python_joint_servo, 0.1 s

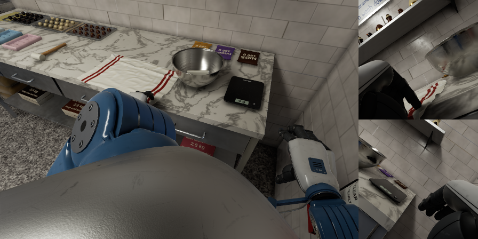R joints 30 14 -62 125 9 -56 26, 525 244 58, 33 46 -82, 47 67 57, 136, tips 21 -15 175, 30 149 177, 6 149 178, -18 150 173, -40 147 146. L joints -47 -11 59 133 16 -12 25, 203 722 -10, 52 53 -67, -33 -60 -73, 29, tips 21 -32 176, 22 -103 178, 9 -62 104, -14 -57 93, -30 -55 84. Torso joints 380. Camera 83 75 593, 26 62 -74, 92 -38 0
right.servo_j([0.522, 0.246, -1.078, 2.188, 0.164, -0.977, 0.457])
right.gripper.move(0.136)
right.move_thumb(0.021, -0.015, 0.175)
right.move_index(0.030, 0.149, 0.177)
right.move_middle(0.006, 0.149, 0.178)
right.move_ring(-0.018, 0.150, 0.173)
right.move_little(-0.040, 0.147, 0.146)
left.servo_j([-0.813, -0.195, 1.028, 2.328, 0.284, -0.213, 0.442])
left.gripper.move(0.029)
left.move_thumb(0.021, -0.032, 0.176)
left.move_index(0.022, -0.103, 0.178)
left.move_middle(0.009, -0.062, 0.104)
left.move_ring(-0.014, -0.057, 0.093)
left.move_little(-0.030, -0.055, 0.084)
torso.move(0.380)

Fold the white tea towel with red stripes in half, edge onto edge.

right.servo_j([0.521, 0.246, -1.078, 2.187, 0.163, -0.975, 0.457])
right.move_index(0.030, 0.148, 0.177)
left.servo_j([-0.814, -0.182, 1.021, 2.321, 0.246, -0.214, 0.483])
left.gripper.move(0.028)
left.move_index(0.021, -0.102, 0.178)
left.move_middle(0.009, -0.062, 0.105)
